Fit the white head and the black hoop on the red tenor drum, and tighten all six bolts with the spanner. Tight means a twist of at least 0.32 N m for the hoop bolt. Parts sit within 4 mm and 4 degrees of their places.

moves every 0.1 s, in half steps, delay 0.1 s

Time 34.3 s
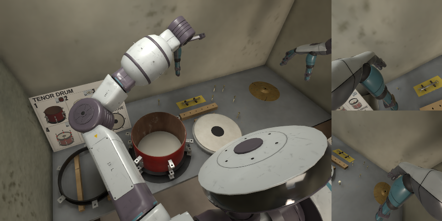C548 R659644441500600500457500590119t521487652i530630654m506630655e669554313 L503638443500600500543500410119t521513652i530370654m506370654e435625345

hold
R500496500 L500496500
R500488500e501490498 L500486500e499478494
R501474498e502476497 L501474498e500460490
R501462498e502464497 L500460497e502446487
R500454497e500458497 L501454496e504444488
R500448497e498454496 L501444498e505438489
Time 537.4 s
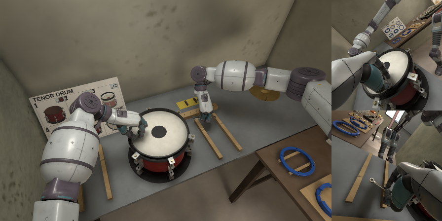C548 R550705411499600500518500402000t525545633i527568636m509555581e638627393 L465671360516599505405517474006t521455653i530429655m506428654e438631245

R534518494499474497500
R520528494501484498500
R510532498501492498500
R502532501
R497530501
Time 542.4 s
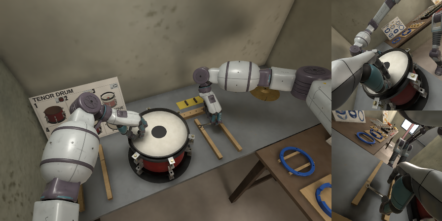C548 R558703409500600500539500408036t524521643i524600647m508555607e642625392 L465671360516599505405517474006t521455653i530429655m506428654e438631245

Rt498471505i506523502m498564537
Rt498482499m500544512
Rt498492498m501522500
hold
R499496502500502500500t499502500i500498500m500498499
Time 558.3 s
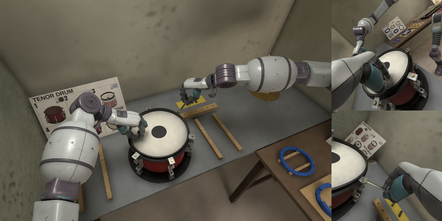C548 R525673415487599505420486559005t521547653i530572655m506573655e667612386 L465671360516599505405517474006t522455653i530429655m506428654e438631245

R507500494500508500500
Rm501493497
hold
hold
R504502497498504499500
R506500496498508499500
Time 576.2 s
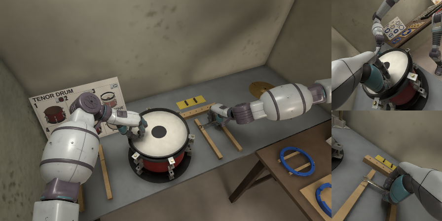C548 R565713412496599510460490591014t521541654i530576655m506575654e683613378 L465671360516599505405517474006t521455653i530429655m506428654e438631245

hold
Rt500503500i500497500m500499501
Rt500506500i500494500m500496501
Rt500506500m500495500
Rt500506500i500494500m500494500
Rt500500499i500499499m500497499
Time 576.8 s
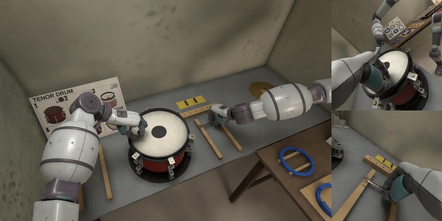C548 R565714412496599509460490591006t521545654i530571655m506571655e683613378 L465671360516599505405517474006t521455653i530429655m506428654e438631245

Rt501505498i500496498m500499499
Rt501509497i499495498m500498498
Rt501511497i499494498 Lt501505502
hold
Rm500497499
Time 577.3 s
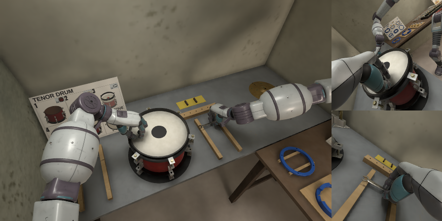C548 R565714412496599509460490591004t521546653i530570655m506571654e683613378 L465671360516599505405517474006t521455653i530429655m506428654e438631245

hold
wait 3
R497472503500498500500
R492440503500496500500 Lt500505501
R482412505500494500500
R475402506500490500500
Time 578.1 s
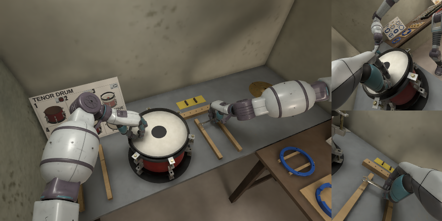C548 R563705413495599509458489590004t521546653i529570655m506570654e685612377 L465671360516599505405517474006t522455653i530429655m506428654e438631245

R465396508500486500500
R458394509498482499500
R453392511498480499500
R448396511498480499500e481480513
R434410509500474500500e466482522
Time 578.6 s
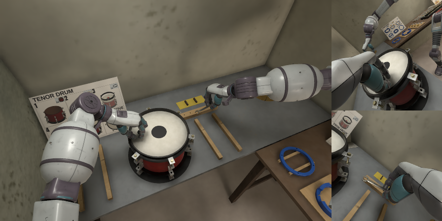C548 R555680414495599509447490584004t521546653i529570655m506570654e686607377 L465671360516599505405517474006t521455653i530429655m506428654e438631245

R416424505500468500500
R401454500498462499500
R390474500497458501500
R386492498497456501500
R385498495499456502500e414502537
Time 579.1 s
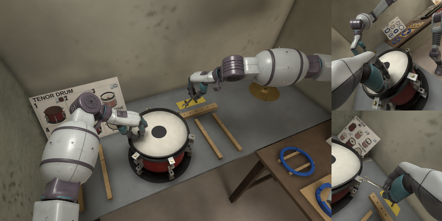C548 R533664415493600506424491565004t521546653i529570655m506570654e672605385 L465671360516599505405517474006t521455653i530429655m506428654e438631245

R384502494500456500500e406502536
R383502492500456500500e399502532
R381502491499456502500t500509497e394504528
R382502487499456502500e390506524
R381502485499456502500e388510518
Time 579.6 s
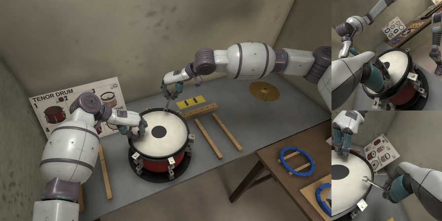C548 R499663412492600502404492526004t521546653i529570655m506570654e646606394 L465671360516599505405517474006t521455653i530429655m506428654e438631245

R382502483500456500500e380514512
R383504481500454500500e376518506
R383504481500454500500e368522498
R386504480500456500500e366524490
R384500479502456501500e359520481
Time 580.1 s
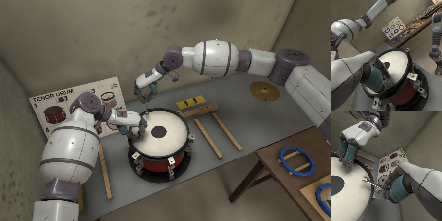C548 R469664406493600498401493485004t521546653i529570655m506570654e613609396 L465671360516599505405517474006t521455653i530429655m506428654e438631245

R384504479502454501500e349520469
R387506476500454500500e341518457
R396514463500454500500e346514446
R408520451503454499500e359510439
R432524453503462499500e386508442
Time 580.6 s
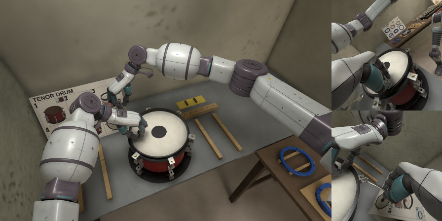C548 R443665400494600495414492450004t521546653i529570655m506570654e574614387 L465671360516599505405517474006t522455653i530429655m506428654e438631245

R454528461503472499500e419508456
R474528479503484499500
R489532490
R496522500500498500500
R499512502
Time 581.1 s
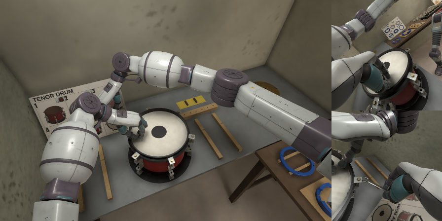C548 R432672391496600495427493431004t521546653i529570655m506570654e554617376 L465671360516599505405517474006t521455653i530429655m506428654e438631245

hold
hold
hold
R500502500496500498500
R503504499494502495500
R503506499
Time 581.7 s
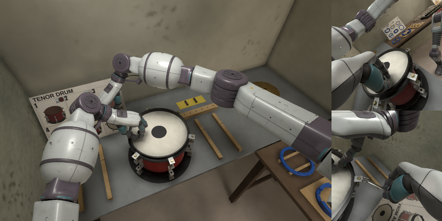C548 R432673391496600494428493431004t521546653i529570655m506570654e554618376 L465671360516599505405517474006t521455653i530429655m506428654e438631245

R503506499
R504504500
R505502498
R506502496
R507502494
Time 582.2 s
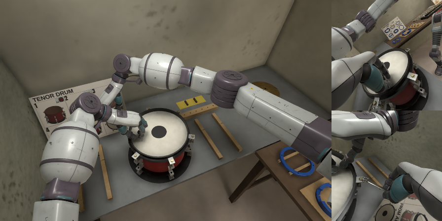C548 R433674390498600492427493432004t521546653i529570655m506570654e555619376 L465671360516599505405517474006t521455653i530429655m506428654e438631245

R509502495498500499500
R511502496
R509502495
R506502496
hold
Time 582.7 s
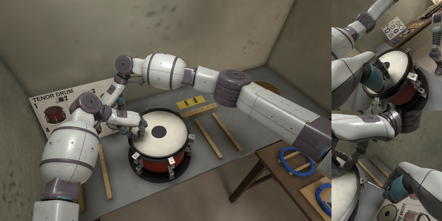C548 R436674389498600492427493432004t520546653i529570655m506570655e558620378 L465671360516599505405517474006t521455653i530429655m506428654e438631245

hold
hold
R507502508500512500500
R514502513500526500500
R519502516499532502500e565498535
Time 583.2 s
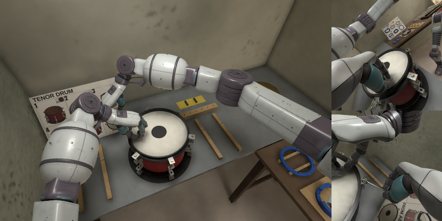C548 R437674389498600492423493436004t520546653i529570655m506571655e560620379 L465671360516599505405517474006t521454653i530429655m506428654e438631245

R518500513498530504500e565496530
R521500512498528504500e562496529 Lt500505502
R519500511498528504500
R522500510498528504500
R522500510498528504500
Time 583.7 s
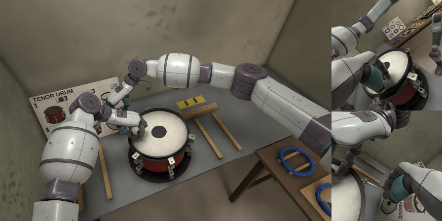C548 R442674392493599492409491459004t520546653i529570655m505571655e576619387 L465671360516599505405517474006t521454653i530429655m506428654e438631245

R523500508498528504500 Lt500506501
R523500506500528504500t502507498
R525500507501528503500 Lt500507501
R526498506499526502500e546478515
R521500503499520502500e537480511
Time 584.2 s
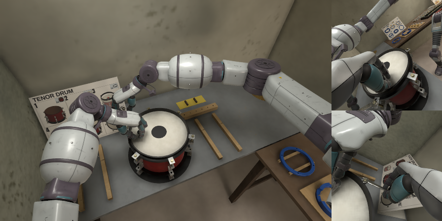C548 R447674394489599494402488483004t520547653i529571655m505572655e589617392 L465671360516599505405517474006t521454653i530429655m506428654e438631245

R516500503499514502500i500492498m501494498e528488506
Re516494503
R506500501500502500500
Rt501505499i500491497m500493497
hold
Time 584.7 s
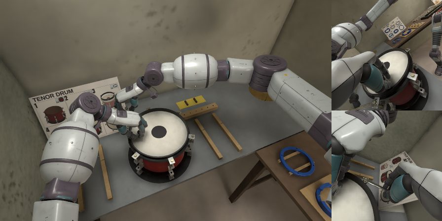C548 R449674394487599495401487491004t520548652i530572656m506573656e594614393 L465671360516599505405517474006t522455653i530429655m506428654e438631245

hold
R506502501500504500500i500492498
R508502502500506500500 Lt499507502
hold
R506500501501502498500t502504499i500491497m500493497
hold
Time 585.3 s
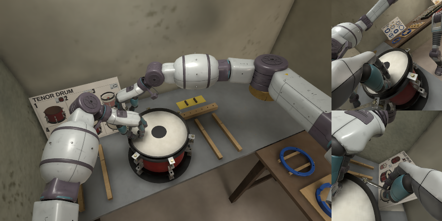C548 R449674394486599495401486494004t520548653i530572656m505574656e595614394 L465671360516599505405517474006t521455653i530429655m506428654e438631245

hold
R501504503500494496500i499492497 Lt499508501
R495504502499486493500m501492496
R485502500500478491500
R481502498501476494500i500492497
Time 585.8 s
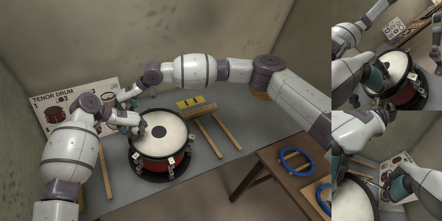C548 R449674394489599495401488490004t521547653i530572655m505573655e592614393 L465671360516599505405517474007t521455653i530429655m506428654e438631245

R484502501500482496500t501506498
R490502507m500496499 L497508501
R492498512 L495484502498496499500t500506502
R493496515 L486458507498490499500
R491492515 L458450518500472500500t500499500e487468485
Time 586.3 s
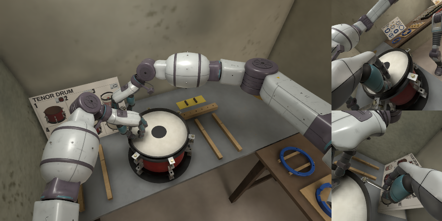C548 R446674395493600494403492478004t521545653i530569655m505570654e585616391 L465670360516599504405517473011t521459654i530429655m506428654e438631245

R491490514 L427464530499452502500t500495499e484468477
R494482508 L404478537498438504500t500494499e484474473
R497478503 L397486542498432504500e487478476
R499484502 L396488544498430504500e488476479
L397488542498430504500e489474482
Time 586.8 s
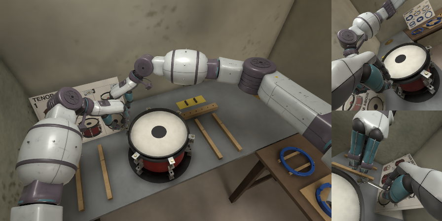C548 R444670398493600494403492478004t521545653i530569654m505569654e583614390 L446661368512599508424514436007t521456654i530429655m506428654e435623241

L400490531497430505500e488476474
L405494515497428505500e483472466
L410496500497428505500e482468458
L415498489498428504500e483466455
L416498485498428504500e486464463
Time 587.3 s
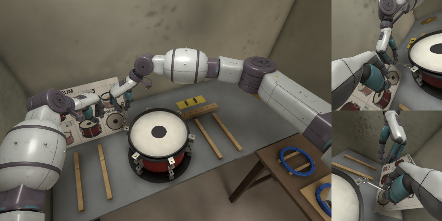C548 R444670398493600494403492478004t521545653i530569654m505569654e583614391 L420659374504600508476509403007t521455654i530429655m506428654e431616235

L416502485497428503500e490468473
L419512480497428501500e491474481
L424522474497428501500e494482484
L430540456497430501500e494494480
L436560439496432500500e495506473
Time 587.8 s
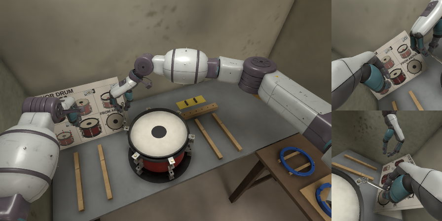C548 R444670398493600494403492478004t521545653i530569654m505569654e583614390 L401660370500600506533506406007t521455654i530429655m506428654e429608229

R501500498 L441574428496432500500e495518469
L444574430496434498500e497522479
L448576432496436498500e500526487
L454568439496442498500e501524494
L464556450496452500500e502520501
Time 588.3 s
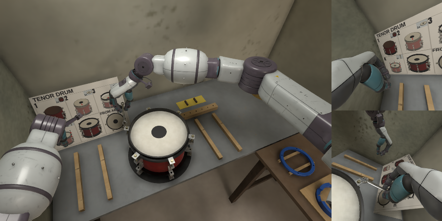C548 R444669398493600494403492478004t521545653i530569654m505569654e583614390 L384677352500600502584501446007t521455654i530429655m506428654e428612223

L473544463496466500500e502516505
L485522480497482501500
R500500500
L501502498
hold
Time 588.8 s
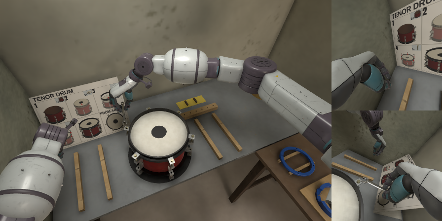C548 R444669398493600494403492478004t521545653i530569654m505569654e583614391 L378686344500600501595500469007t521455654i530429655m506428654e428616223

hold
hold
hold
R500498500t500509498m501498499
hold
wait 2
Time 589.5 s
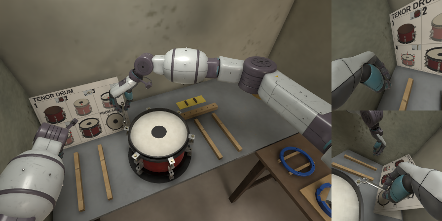C548 R444669398493600494403492478004t521545654i530569654m506570654e583614391 L378686344500600500595500469007t521455654i530429655m506428654e428616223

R500488485500490500500 L497510507500508500500
R498476466501478498500e485488495 L493520515500518500500
R495476445502464496500e469490490 L491530520500528500500
R492484428500454496500e457500484 L487534523500534500500
R493494420498448495500e448508480 L487538523500534500500
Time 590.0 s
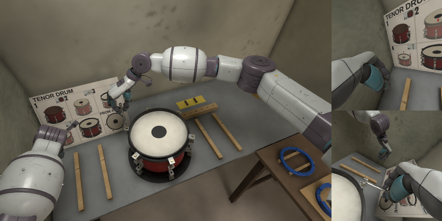C548 R444665392495600494407493464004t521545654i530569654m506570655e581612390 L377689347500600500591500458007t521455654i530429655m506428654e429617224

R492492421500446496500e442504477 L489532524502530501500
R492492421501446494500e436500472 L492524518502524501500
R494496418501446494500e430502470 L495518511502518501500
R493496415501446494500e430500465 L496508505502510501500
R493498415503444495500e429498463
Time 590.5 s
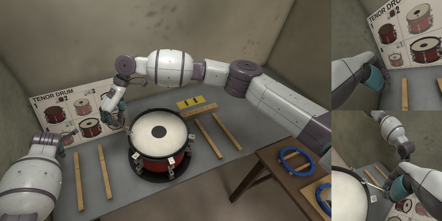C548 R443664373501600493430496429004t521545654i530569654m506570655e567614384 L374697352500600499579500438007t521455654i530429655m506428654e430621227

R491502414503444495500e429496458
R493506415503446495500e430496456
R495510416503446495500e432498453
R495514416504446495500e432500451
R493518420504448495500e435502450
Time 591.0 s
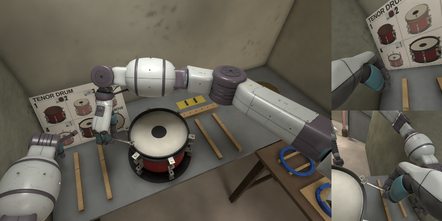C548 R441664349507600498477500403004t521545654i530569654m506570655e550613373 L374697352499600500577500436007t521455654i530429655m506428654e430621227

R493518424504452495500e440500450 L500500500
R494516438503460497500
R496518452503470497500
R500524471501482498500
R500526487501492498500t502509497i499495498
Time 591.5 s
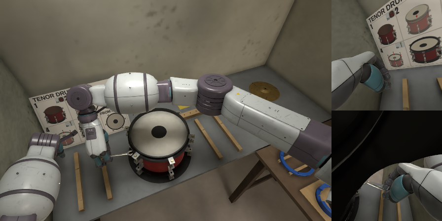C548 R440669332508600505516504401004t521545654i530569654m506570655e536614362 L374697352500600500577500436007t521455654i530429655m506428654e430621227

R501520498
R500512500500498500500
hold
R500500500
hold
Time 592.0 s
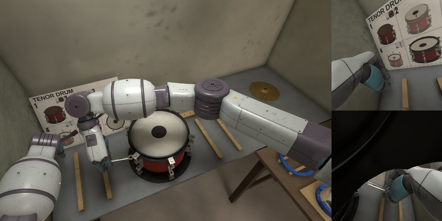C548 R440673330508600505520504402003t521546653i530570655m506570654e535616360 L374697352499600500577500436007t521455654i530429655m506428654e430621227

hold
R499474502500502500500
R501450503500506500500e506472511
R521440516500520500500e535470538
R547454531501534498500e572484564
R569466550499548497500e608494586
